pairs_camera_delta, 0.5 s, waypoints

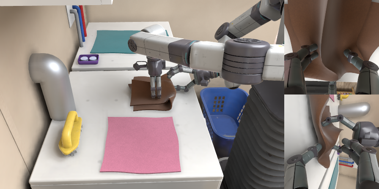R 125 -54 1010, -95 24 18, -30 -76 -58, 49, tips 0 -33 145, 12 33 147, -12 33 146. L 57 -21 1025, 7 80 59, 0 -60 80, 63, tips 0 39 145, 12 -41 146, -12 -41 146. Camera 631, 0 -79 -61

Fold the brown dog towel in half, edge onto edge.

R: position x=+5 y=-1 z=+1 rotation rx=-0.1 ry=-3.8 rz=+5.0 grip=-5 thumb thumb_x=+0 thumb_y=+2 thumb_z=+0 index index_x=+0 index_y=-2 index_z=+0 middle middle_x=+0 middle_y=-3 middle_z=+1 | L: position x=+0 y=+2 z=+2 rotation rx=+0.1 ry=+0.1 rz=-0.1 grip=-2 thumb thumb_x=+0 thumb_y=+0 thumb_z=+0 index index_x=+0 index_y=+3 index_z=+0 middle middle_x=+0 middle_y=+1 middle_z=+0
